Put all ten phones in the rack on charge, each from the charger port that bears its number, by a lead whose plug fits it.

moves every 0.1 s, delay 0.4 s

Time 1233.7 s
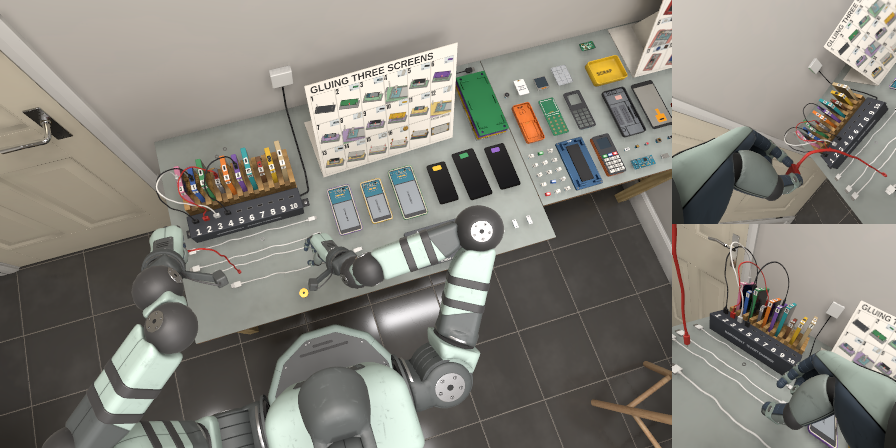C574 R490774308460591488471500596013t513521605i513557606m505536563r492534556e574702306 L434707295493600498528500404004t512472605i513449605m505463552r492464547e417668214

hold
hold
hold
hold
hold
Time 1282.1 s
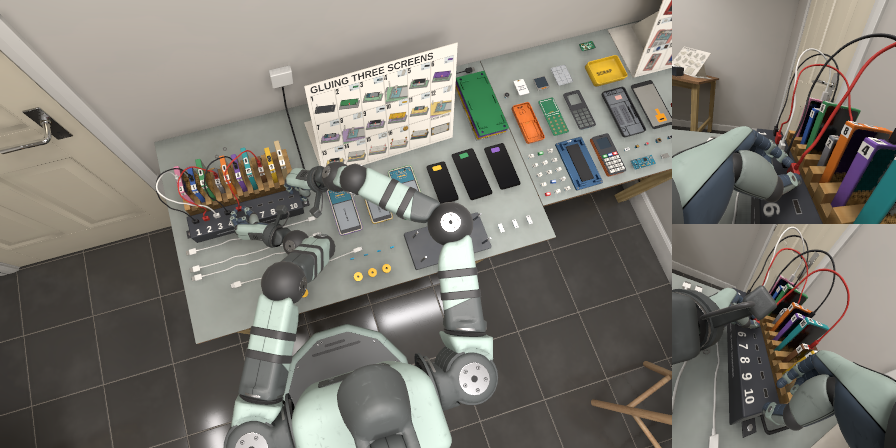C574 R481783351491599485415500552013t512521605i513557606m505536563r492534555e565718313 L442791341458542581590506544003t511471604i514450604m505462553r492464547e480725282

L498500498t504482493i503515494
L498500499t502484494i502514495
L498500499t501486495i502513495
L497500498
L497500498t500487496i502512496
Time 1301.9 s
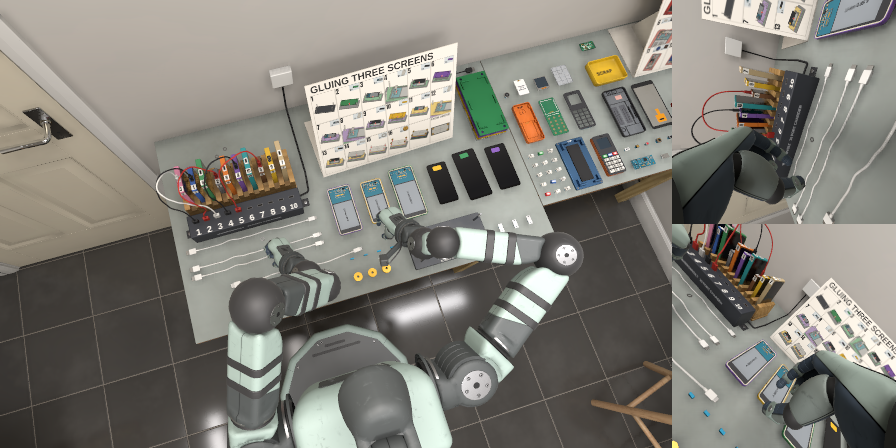C574 R537777326487599495463500593012t513522605i513557606m505536563r492534555e616713296 L467785308456589486528499404009t513476605i513446606m505463562r492466556e473684268

hold
R498499499
hold
B500503500
B501513500
R499499498 B503528500
B505543500
B506554500
B506561500
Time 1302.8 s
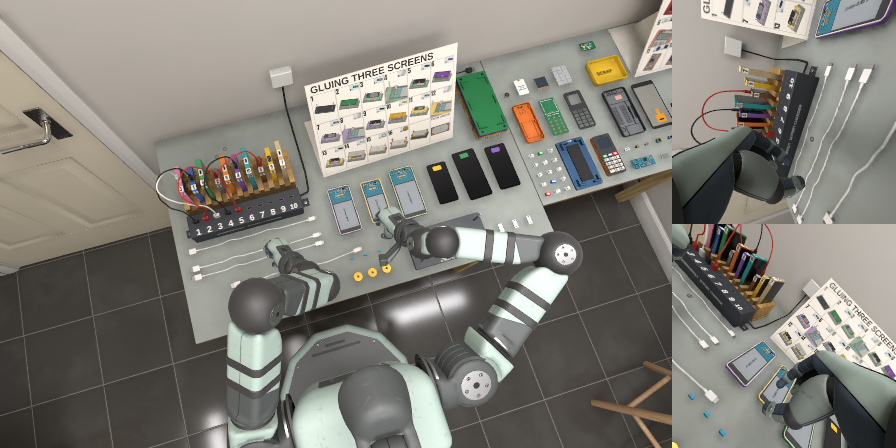C574 R536777326487599495463500593012t513522605i513557606m505536563r492534555e613713296 L467785308456588486528499404009t513476605i513446606m505463562r492466556e471684267

B506563500
B506560500
B505555500
L502499500 B504545500
B503532501
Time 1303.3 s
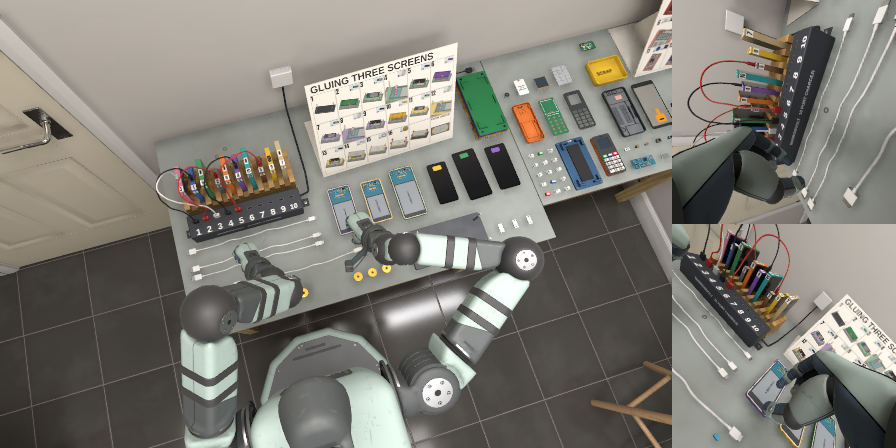C574 R510777321488599495463500593012t512522605i513557606m505536563r492534555e586713291 L441785303456589486528499404009t513476605i513446606m505463562r492466556e444684262

B502517501
hold
hold
hold
hold
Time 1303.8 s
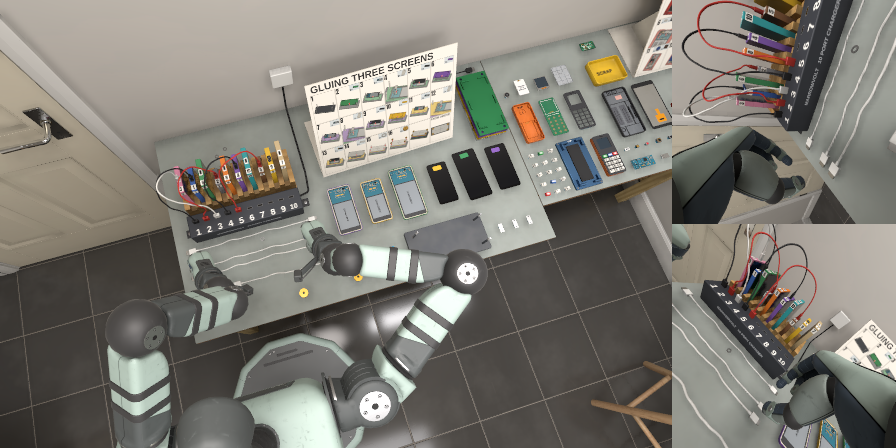C574 R488776316488599495463500593012t512522605i513557606m505536563r492534555e568713287 L418785298456589486528499404009t513476605i513446606m505463562r492466556e426684258

hold
hold
hold
hold
hold
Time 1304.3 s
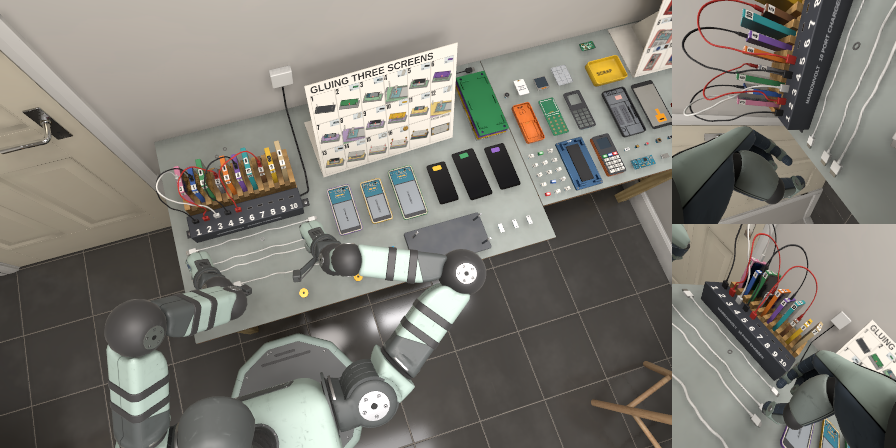C574 R488777316487599495463500593012t512522605i513557606m505536563r492534555e566713287 L418785298456589486528499404009t513476605i513446606m505463562r492466556e424684258

hold
L498505499500500501500
L498511500500500502500e501514510
L498517501500499504500e501523516
L497522501500499505500
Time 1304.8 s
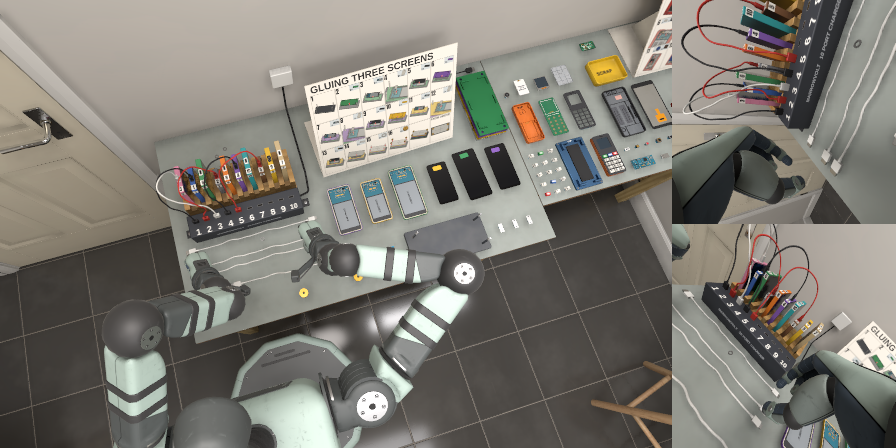C574 R488777316487599495463500593012t512522605i513557606m505536563r492534555e566713287 L418785298456589486528499404009t513476605i513446606m505463562r492466556e424684258

L496527500500499506500
L496529500500499507500
L496527499500499506500e509534514
L496525498501499504500e500533513
L496520497500499503500
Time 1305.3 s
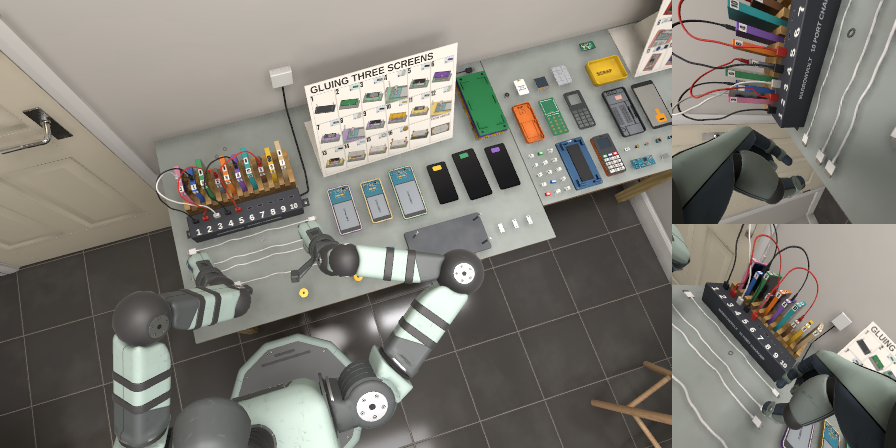C574 R488777316488599495463500593012t512522605i513557606m505536563r492534555e566713287 L417793299451586485529500404009t513476605i513446606m505463562r492466556e427695265

L497514498500500502500
hold
hold
hold
L499500499
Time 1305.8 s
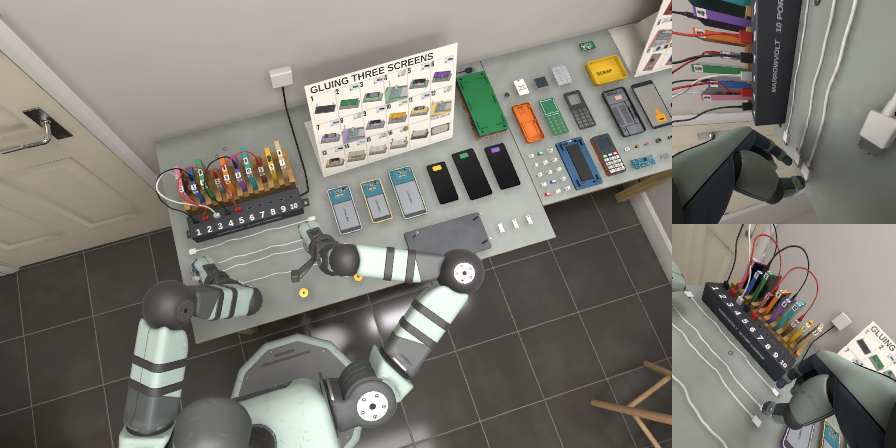C574 R488777316488599495463500593012t512522605i513557606m505536563r492534555e566713287 L415806299444581484531502405009t513476605i513446606m505463562r492466556e431709270

hold
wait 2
L499502498
L498504497
L498504497
L499503498
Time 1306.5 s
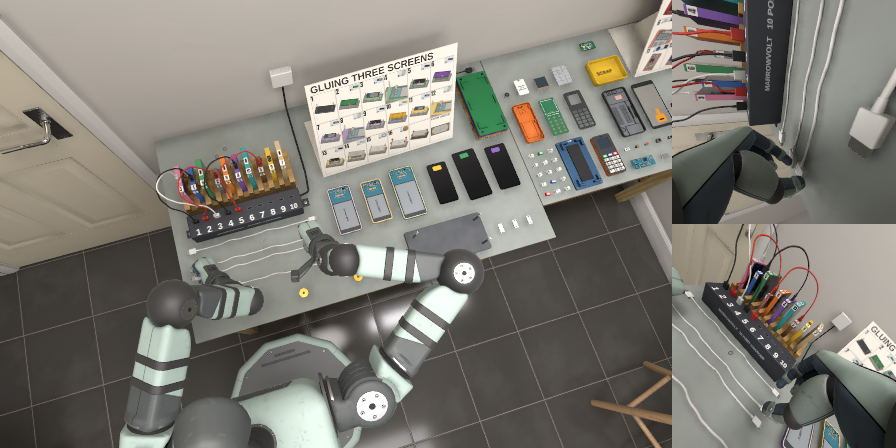C574 R488777316487599495463500593012t512522605i513557606m505536563r492534555e566713287 L415807299444581484530502405009t513476605i513446606m505463562r492466556e431709270

L499502498
L500502498
L500502499
L499502499
L499501499
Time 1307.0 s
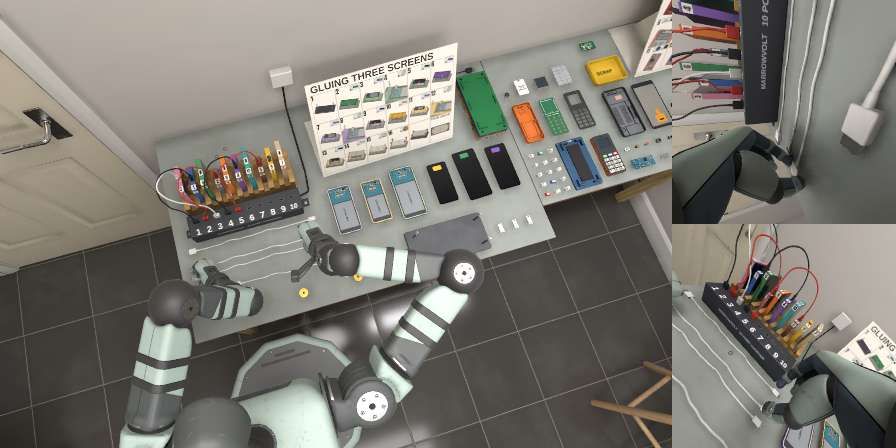C574 R488777316487599495463500593012t512522605i513557606m505536563r492534555e566713287 L414809298443581484530503405009t513476605i513446605m505463562r492466556e431710270

hold
hold
hold
L499500499
L499500500
hold
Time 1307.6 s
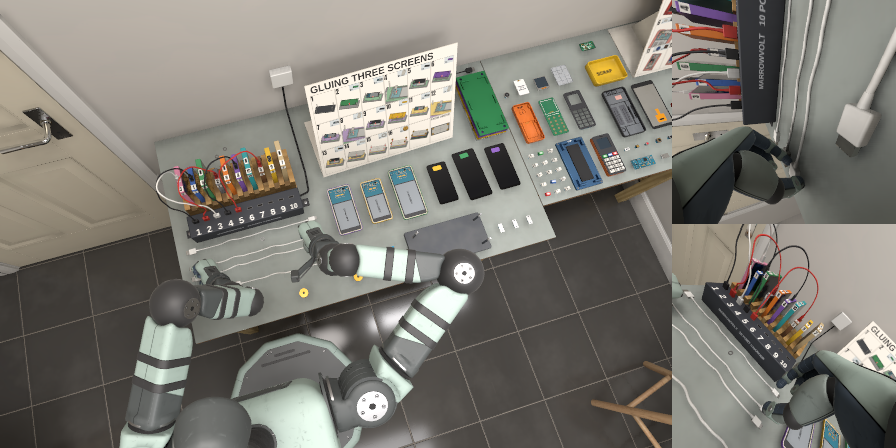C574 R488777316487599495463500593012t512522605i513557606m505536563r492534555e566713287 L414809298443581484530502405009t512476605i513445606m505463562r492466556e431711271

L499501499
hold
Lt501498500i500501500
Lt501495500i500505500
L499500499t501494500i500505500
Lt501493500i500506500
Lt501497499i500503499
Lt502491497i502508497m500500499r500500498
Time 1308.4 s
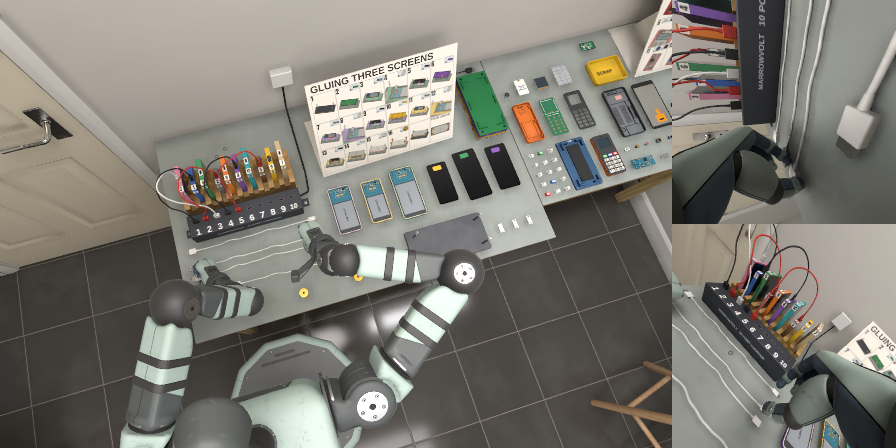C574 R488777316487599495463500593012t512522605i513557606m505536563r492534555e566713287 L414810299444581484530502405009t512476605i513446606m505463562r492466556e431711271

Lt502486495i502513495m500500497
Lt502489497i501510497r500500497
Lt501492498i501508498m500500497
L499501499t501493498i501507498m500500497r500500498
Lr500500498
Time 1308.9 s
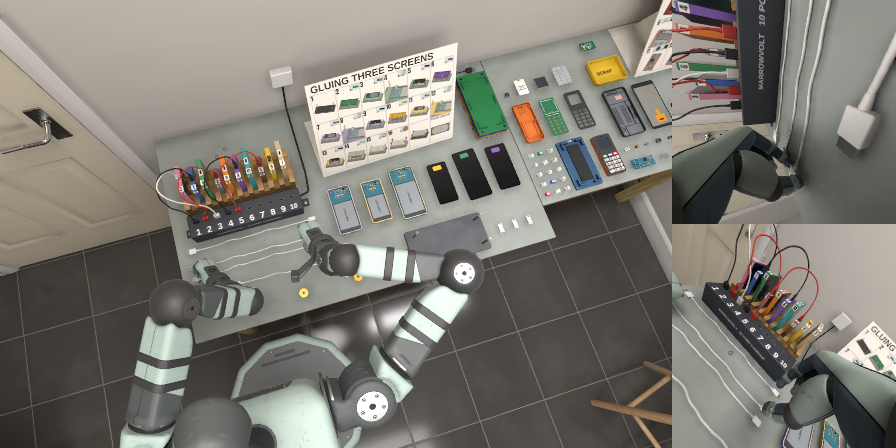C574 R488777316488599495463500593012t512522605i513557606m505536563r492534555e566713287 L414810299443581484530502405004t512473605i513449605m505463561r492466554e431711271

Lt502492497i501508497m500500497r500500498
L499500498t502490497i502509497r500500498
Lt502488497i502510497m500500498r500500498
Lt502487496i502512496m500500498r500500498
L500501499t502486496i502514495m500500498r500499498
Lm500500498
hold
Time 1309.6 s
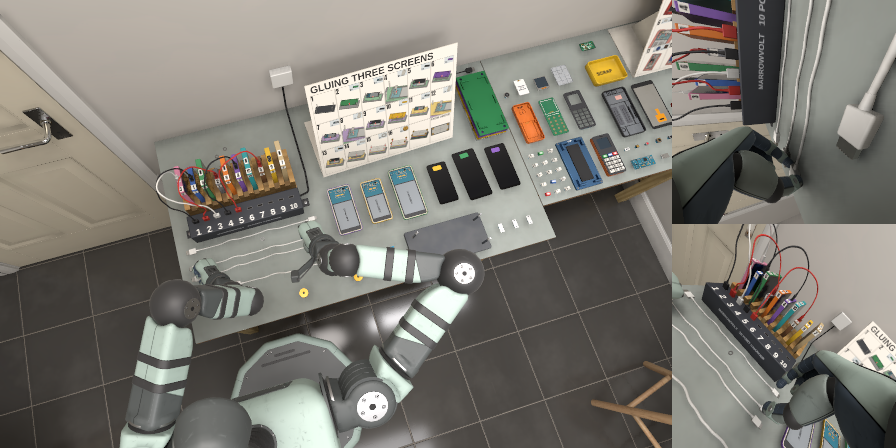C574 R488777316487599495463500593012t512522605i513557606m505536563r492534555e566713287 L414810299443581484530503405005t512473604i513449605m505463556r492466551e431711271

Lt502485495r500499499
Li503515494
L499497498t503480492i504520491
R500500499 L500493498t503479492i504521491r500499499
L500486499500500499500t503483494i503517494m500499499
R500501498 L500480499501500497500t502489497i502511497
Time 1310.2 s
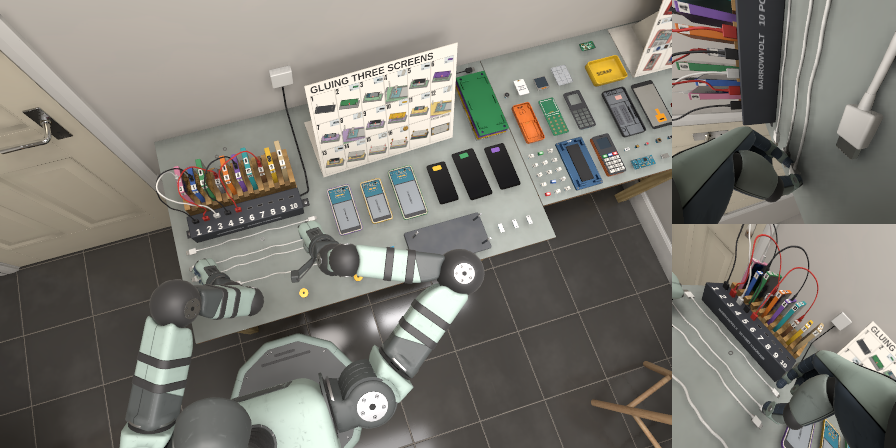C574 R488777316487599495463500593012t512522605i513557606m505536563r492534555e566713287 L414810299443581484530503405004t512473604i513449605m505463553r492465548e431711271

R500501498 L500475499501501495500t502490497i502510497
L502473499501501493500
R500500499 L503472500501501492500
R501500499 L505472500501501492500
R501501499 L506471500501501493500
